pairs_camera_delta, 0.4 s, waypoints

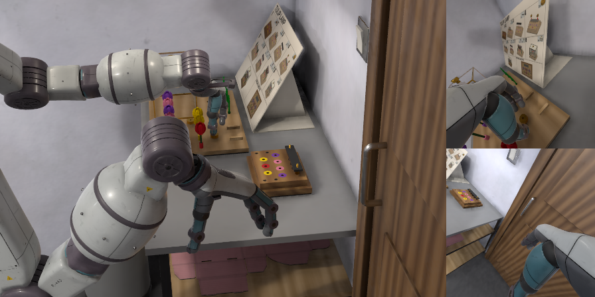R 11 158 1371, 3 87 49, 90 -23 36, 119, tips 21 -13 152, 30 130 154, 6 130 155. L -21 -71 2167, 4 87 49, -19 49 -85, 40, tips 21 -28 153, 34 -89 154, 9 -88 154. Base. Camera 1068, -3 -87 -49

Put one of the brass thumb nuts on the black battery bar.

R: position x=+0 y=+0 z=+0 | L: position x=-1 y=+11 z=+5 rotation rx=-0.1 ry=-3.0 rz=-1.2 grip=+1 thumb thumb_x=+0 thumb_y=+0 thumb_z=+0 index index_x=+0 index_y=+0 index_z=+0 middle middle_x=+0 middle_y=+0 middle_z=+0 | base forward=+0 left=+0 turn_left=+0.0
